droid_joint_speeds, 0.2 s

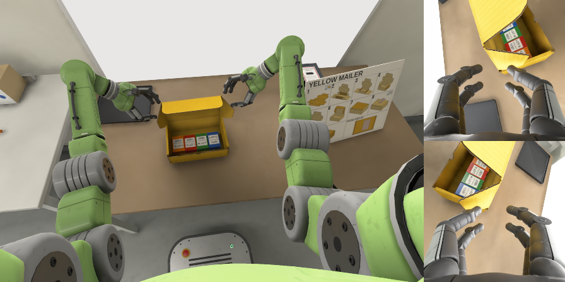R joints 12 22 50 26 82 -124 10, 628 -161 921, 7 61 -79, 87 35 34, 43, tips 18 -30 147, 18 29 146, -18 29 147, -18 -29 147. L joints 11 14 57 29 81 -123 13, 613 147 919, 9 -61 -79, -89 30 -33, 43, tips 18 30 147, 18 -29 147, -18 -29 147, -18 29 147. Torso joints 702. Base. Camera 100 -9 1531, 49 -7 -87, -13 -99 0

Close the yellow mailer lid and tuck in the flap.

[0.01, -0.20, 0.18, 0.04, 0.06, -0.01, 0.17, 0.63, 0.000, -0.014, 0.000, 0.000, 0.018, 0.000, 0.000, 0.014, 0.000, 0.000, -0.018, 0.000, -0.04, -0.03, 0.02, 0.04, 0.00, 0.03, -0.02, 0.67, 0.000, -0.006, 0.000, 0.000, 0.000, 0.000, 0.000, 0.007, 0.000, 0.000, -0.007, 0.000, 0.000, 0.000, 0.000, 0.00]
